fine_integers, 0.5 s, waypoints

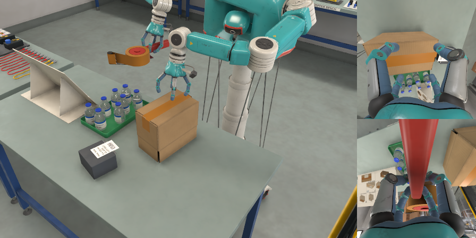R 422 -217 330, 34 0 -94, 66 71 24, 27, tips 0 -20 122, 20 0 122, 0 20 122, -21 0 122. L 538 112 310, 18 2 -98, 59 80 12, 90, tips 0 52 123, 52 0 123, 0 -52 123, -51 0 123. Base. Camera 1154 938 969, -49 -62 -61, -79 61 1
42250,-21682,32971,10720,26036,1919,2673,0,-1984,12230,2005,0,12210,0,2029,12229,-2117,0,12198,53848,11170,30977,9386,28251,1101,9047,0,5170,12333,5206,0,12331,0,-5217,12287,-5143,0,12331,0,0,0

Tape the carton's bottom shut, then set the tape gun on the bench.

47979,-15256,22477,8376,26723,2530,1176,-100,340,10859,-1397,800,9709,-500,-2172,8330,1976,600,8496,53859,11194,30954,9385,28250,1090,9045,0,5164,12332,5240,0,12335,0,-5180,12288,-5174,0,12329,8,0,1
